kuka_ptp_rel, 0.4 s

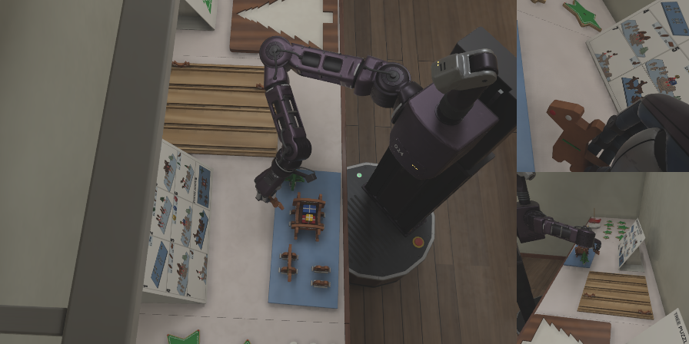R joints 83 63 -104 131 35 -67 82, 444 -180 94, 2 1 -100, 100 2 2, 6, tips 12 30 105, 20 48 105, 5 48 105, -8 34 52, -18 33 47. Torso joints 655. Base. Camera 757 178 1485, -22 -29 -93, -80 60 0

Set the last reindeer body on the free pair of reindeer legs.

PTP_REL {A1 16.40, A2 -25.40, A3 -13.98, A4 -1.86, A5 9.60, A6 -12.98, A7 32.62}
GRIP(0.0)
SET_thumb({thumb_x 0.8, thumb_y 9.6, thumb_z -3.3})
SET_index({index_x -0.4, index_y -2.9, index_z -1.2})
SET_middle({middle_x 0.2, middle_y -3.7, middle_z -2.3})
SET_ring({ring_x 0.1, ring_y 0.1, ring_z -0.2})
SET_little({little_x -0.2, little_y 0.0, little_z -1.4})
